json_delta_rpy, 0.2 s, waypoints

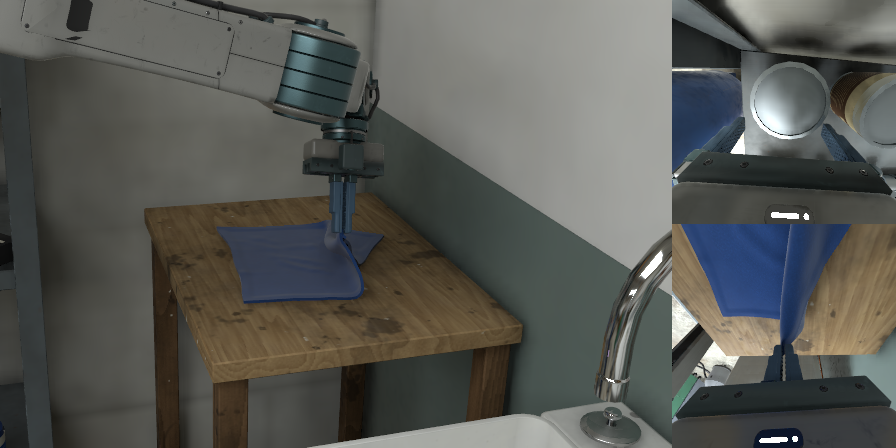R 310 -770 961, -40 13 -91, -5 -99 -11, 4. L 685 463 980, 0 0 -100, 0 -100 0, 110. Camera -880 -326 1439, 88 -32 -35, -33 -94 4

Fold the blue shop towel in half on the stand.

{"right": {"position": {"x": -2.6, "y": 53.8, "z": -10.0}, "rotation": {"roll": -0.9, "pitch": 3.6, "yaw": 0.7}, "grip": 0.05}, "left": {"position": {"x": 0.3, "y": 0.4, "z": -0.3}, "rotation": {"roll": -0.1, "pitch": -0.1, "yaw": 0.0}}}
